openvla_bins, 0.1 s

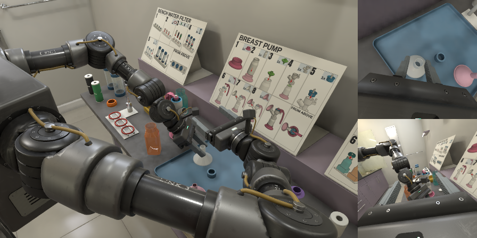R 91 -9 781, -53 -51 67, 84 -36 40, 91. L 87 111 956, 69 66 30, -22 59 -78, 39. Base. Camera 710, -6 -81 -59

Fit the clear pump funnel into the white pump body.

128 128 128 128 128 128 212 128 128 128 128 128 128 21 128 128 128
